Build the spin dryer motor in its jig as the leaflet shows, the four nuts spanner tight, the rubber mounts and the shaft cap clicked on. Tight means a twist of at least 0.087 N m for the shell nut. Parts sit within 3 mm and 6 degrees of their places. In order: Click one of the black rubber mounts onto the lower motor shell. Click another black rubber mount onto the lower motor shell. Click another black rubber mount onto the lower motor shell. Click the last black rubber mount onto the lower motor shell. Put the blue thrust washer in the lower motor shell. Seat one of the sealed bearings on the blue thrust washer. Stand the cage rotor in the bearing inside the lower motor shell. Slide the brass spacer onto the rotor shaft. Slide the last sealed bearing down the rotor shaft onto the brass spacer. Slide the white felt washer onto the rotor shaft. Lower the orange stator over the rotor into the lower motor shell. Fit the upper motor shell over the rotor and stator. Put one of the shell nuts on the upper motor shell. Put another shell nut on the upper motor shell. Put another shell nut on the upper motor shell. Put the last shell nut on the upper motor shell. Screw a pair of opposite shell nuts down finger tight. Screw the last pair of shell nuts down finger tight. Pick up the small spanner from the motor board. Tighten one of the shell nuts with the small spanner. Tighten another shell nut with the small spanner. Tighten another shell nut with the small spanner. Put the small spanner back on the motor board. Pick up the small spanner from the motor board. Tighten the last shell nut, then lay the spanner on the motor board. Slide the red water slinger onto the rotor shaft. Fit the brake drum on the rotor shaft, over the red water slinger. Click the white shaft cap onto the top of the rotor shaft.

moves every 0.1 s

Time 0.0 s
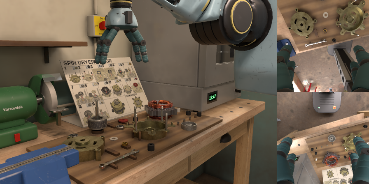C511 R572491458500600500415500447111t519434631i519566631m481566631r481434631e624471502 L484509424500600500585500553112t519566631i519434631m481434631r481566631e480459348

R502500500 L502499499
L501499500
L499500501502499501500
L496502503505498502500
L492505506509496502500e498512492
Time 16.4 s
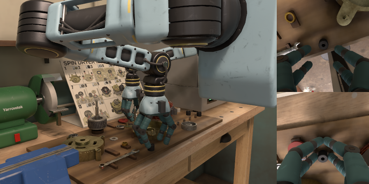C511 R489573499500600500578500563000t519494631i519508632m481517631r481483631e563497494 L507567419500600500590500544043t519529631i519470631m481470631r481529631e451493371

Rt500503498i500495497m500493498r500507498
R501499499
R502494498500501500500e498494500
R503487497501502500500
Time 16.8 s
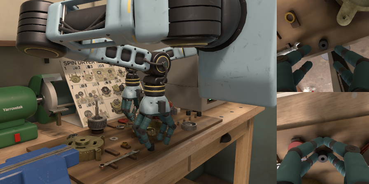C511 R489573499500600500578500562000t519494631i519507631m481516631r481484631e563497494 L507567419500600500590500544043t519529631i519470631m481470631r481529631e451493371

R507481493501506500500
R511478488500510500500t500502499i500496498
R516479483500515500500
R519481480500519500500
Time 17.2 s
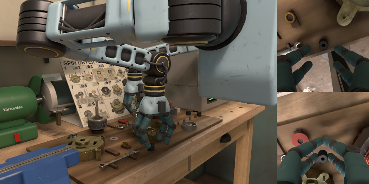C511 R492566496500600501584500554000t519494631i519507631m481516631r481484631e567492496 L507567419500600500590500544043t519529631i519470631m481470631r481529631e451493371

R521483477500521500500
R522484476500522499500
R521486477499521499500
R519490479499519499500
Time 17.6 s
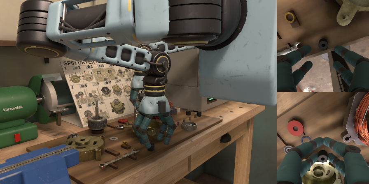C511 R500561488500600501595500531000t519494631i519507631m481516631r481484631e574489499 L507567419500600500590500544043t519529631i519470631m481470631r481529631e451493371

R515498484499516500500
R512506488499512500500
R508508492t500502499i500497498
R504505496500503499500
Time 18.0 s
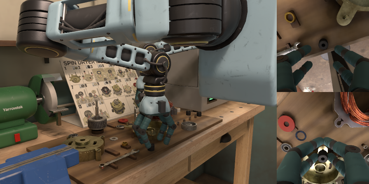C511 R504561484500600500599500516000t519494631i519507630m481516631r481484631e577490500 L507567419500600500590500544043t519529631i519470631m481470631r481529631e451493371

hold
hold
hold
hold
R500502499
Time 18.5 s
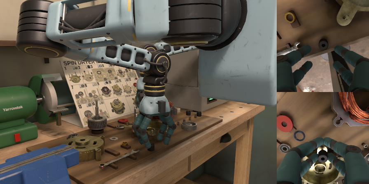C511 R504562484500600500599500515000t519494630i519508630m481516631r481484631e577490500 L507567419500600500590500544043t519529631i519470631m481470631r481529631e451493371

R500504499499500501500
R500506499
R500506499
R501506499
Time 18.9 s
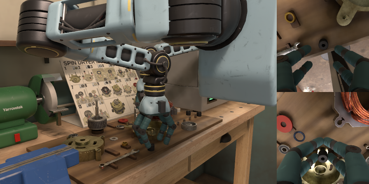C511 R504564484500600500599500515000t519494630i519508630m481516631r481484631e577491500 L507567419500600500590500544043t519529631i519470631m481470631r481529631e451493371

R501506499
R500506499
R500506499
R500506499
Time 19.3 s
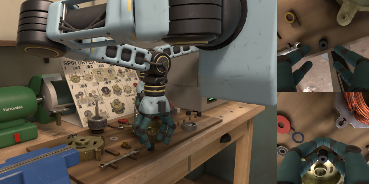C511 R504566483500600499599500515000t519494630i519508630m481516631r481484631e577492499 L507567419500600500590500544043t519529631i519470631m481470631r481529631e451493371

R501506499
hold
hold
hold
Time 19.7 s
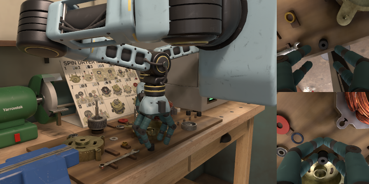C511 R504567483500600499599501515000t519494630i519508630m481516631r481484631e577492499 L507567419500600500590500544043t519529631i519470631m481470631r481529631e451493371

L501505500t500497500i500503500m500503500r500497500
L501510501t500495500i500505500m500505500r500495500
L501514501
L500515500t500495500i500505500m500505500r500495500
